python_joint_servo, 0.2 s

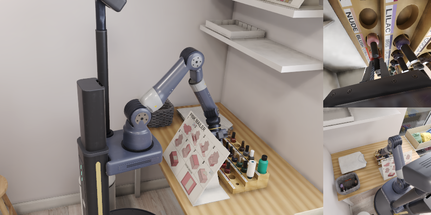R joints 4 52 98 -53 42 129, 472 -147 85, 0 -53 -85, 100 0 0, 17. Torso joints 534. Base. Camera -482 -1271 1034, 42 80 -44, 89 -45 4
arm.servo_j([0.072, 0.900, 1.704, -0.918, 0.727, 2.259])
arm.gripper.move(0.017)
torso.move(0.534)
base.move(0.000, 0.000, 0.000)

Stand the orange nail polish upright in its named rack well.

arm.servo_j([0.071, 0.914, 1.704, -0.930, 0.719, 2.275])
arm.gripper.move(0.012)
